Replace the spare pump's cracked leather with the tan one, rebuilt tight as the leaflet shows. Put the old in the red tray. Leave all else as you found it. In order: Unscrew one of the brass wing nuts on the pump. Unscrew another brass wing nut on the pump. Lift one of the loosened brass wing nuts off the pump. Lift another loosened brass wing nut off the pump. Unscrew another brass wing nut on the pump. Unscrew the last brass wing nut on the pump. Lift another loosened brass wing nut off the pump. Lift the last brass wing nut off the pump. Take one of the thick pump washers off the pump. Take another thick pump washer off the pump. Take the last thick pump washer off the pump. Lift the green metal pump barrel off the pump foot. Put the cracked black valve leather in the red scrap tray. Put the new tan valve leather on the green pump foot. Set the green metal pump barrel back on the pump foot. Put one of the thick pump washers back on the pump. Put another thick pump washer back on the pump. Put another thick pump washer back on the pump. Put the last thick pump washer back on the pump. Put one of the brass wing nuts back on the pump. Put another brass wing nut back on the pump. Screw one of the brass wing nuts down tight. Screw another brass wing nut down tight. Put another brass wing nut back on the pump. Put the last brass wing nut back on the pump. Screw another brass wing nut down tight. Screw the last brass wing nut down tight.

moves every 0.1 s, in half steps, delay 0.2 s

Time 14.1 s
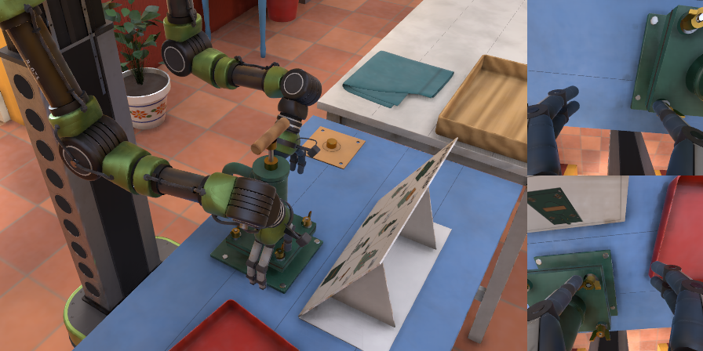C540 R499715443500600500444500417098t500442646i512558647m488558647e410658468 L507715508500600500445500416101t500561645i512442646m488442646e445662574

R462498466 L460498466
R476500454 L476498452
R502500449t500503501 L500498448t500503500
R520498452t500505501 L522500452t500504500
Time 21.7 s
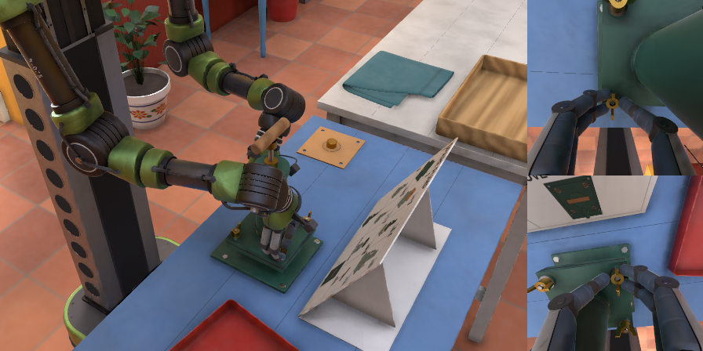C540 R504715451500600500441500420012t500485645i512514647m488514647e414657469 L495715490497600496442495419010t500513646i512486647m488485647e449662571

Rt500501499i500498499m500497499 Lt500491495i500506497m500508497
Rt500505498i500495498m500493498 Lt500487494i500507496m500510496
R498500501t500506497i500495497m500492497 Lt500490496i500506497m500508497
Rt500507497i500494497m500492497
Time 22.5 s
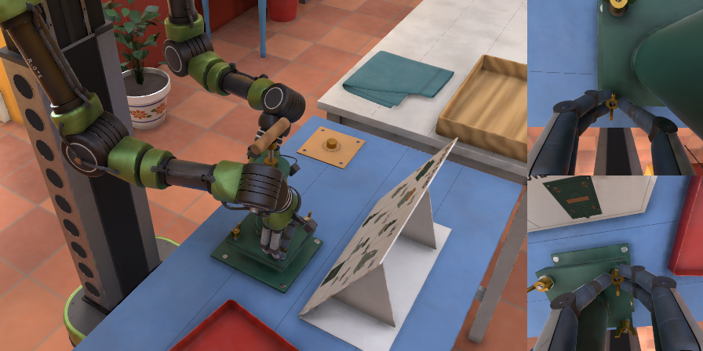C540 R504715451500600500441500420008t500487645i512511646m488513646e414657469 L495715490497600496442495419008t500512645i512488646m488486647e449662571

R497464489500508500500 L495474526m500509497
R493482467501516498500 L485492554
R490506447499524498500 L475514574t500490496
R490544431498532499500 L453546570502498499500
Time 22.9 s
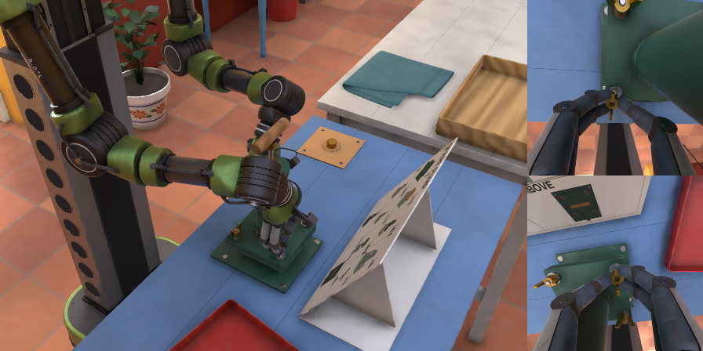C540 R504710449500600500437500422008t500487645i512511646m488513646e413657469 L495711494497600496443495418007t500511645i512488646m488486647e447662573

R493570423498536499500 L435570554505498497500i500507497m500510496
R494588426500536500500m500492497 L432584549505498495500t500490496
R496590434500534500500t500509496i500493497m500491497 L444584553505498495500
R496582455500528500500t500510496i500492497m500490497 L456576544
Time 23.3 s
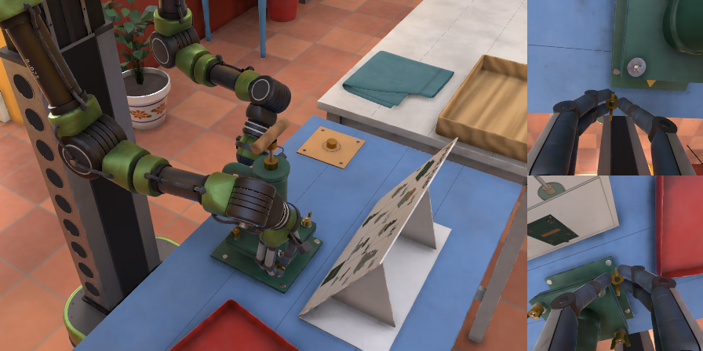C540 R503720437500600500423500436008t500487645i512511646m488513646e413657466 L486721505498600498443497418007t500511645i512488646m488486647e437661583

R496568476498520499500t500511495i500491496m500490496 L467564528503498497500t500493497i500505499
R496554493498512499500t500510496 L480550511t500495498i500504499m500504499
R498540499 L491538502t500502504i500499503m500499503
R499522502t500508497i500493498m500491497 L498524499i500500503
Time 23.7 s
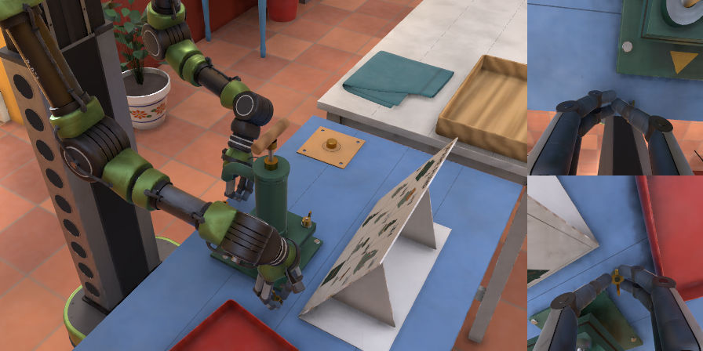C540 R502733431500600500415500448007t500488644i512511646m488513646e415656463 L480734511500600500444500417000t500503642i512494644m488494644e433659588

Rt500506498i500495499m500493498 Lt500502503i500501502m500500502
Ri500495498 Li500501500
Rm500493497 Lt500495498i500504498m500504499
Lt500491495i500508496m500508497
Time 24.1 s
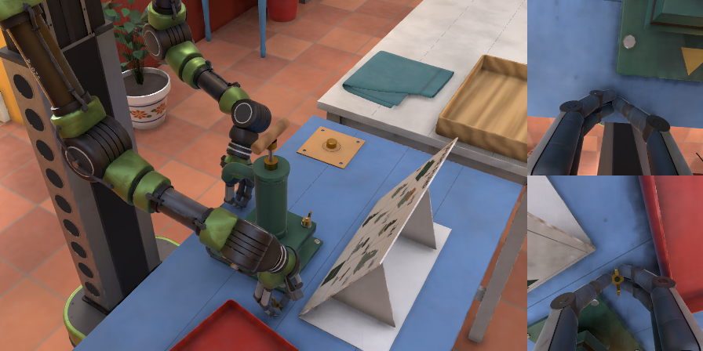C540 R503736431500600500414500448008t500487645i512511646m488513647e416656463 L479737510500600500444500417000t500505646i512493647m488493647e434659588

Lt500489494i500508496m500508496
Lt500504500i500495501m500495501
L500496500t500532504i500472503m500473503
Lt500546503i500456502m500456502
